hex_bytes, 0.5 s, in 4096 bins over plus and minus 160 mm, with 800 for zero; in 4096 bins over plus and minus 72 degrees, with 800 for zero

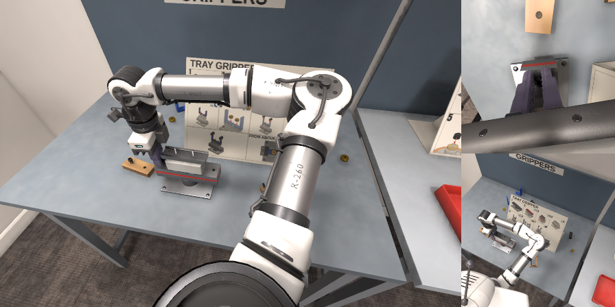R -203 443 387, 1 100 -1, 8 0 100, 12. Base. Camera 527, 0 74 68, 100 0 0

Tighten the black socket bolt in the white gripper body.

7F1831802802800B90FFF800800800
